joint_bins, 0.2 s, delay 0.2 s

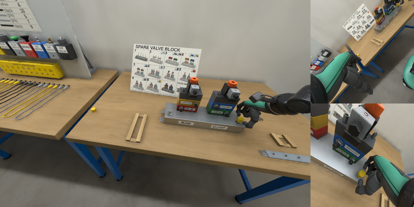R joints 47 106 -47 120 74 -46 46, 459 -435 65, -4 6 -100, 97 -25 -5, 23, tips 17 21 106, 17 73 107, 6 43 74, -10 40 66, -22 39 60. L joints 99 124 -41 134 133 -83 -8, 272 329 300, -1 0 -100, -86 50 1, 68, tips 15 11 123, 15 -101 125, 6 -44 74, -9 -40 66, -22 -39 59. Torso joints 177. Base. Camera 183 -11 429, 76 -10 -65, -11 -99 2

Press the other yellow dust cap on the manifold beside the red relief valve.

144 149 132 138 163 126 99 60 128 128 128 128 128 128 128 128 128 128 128 128 128 128 128 105 108 124 127 99 150 145 117 128 123 123 128 132 122 128 128 128 128 128 128 128 128 128 128 128 128 128
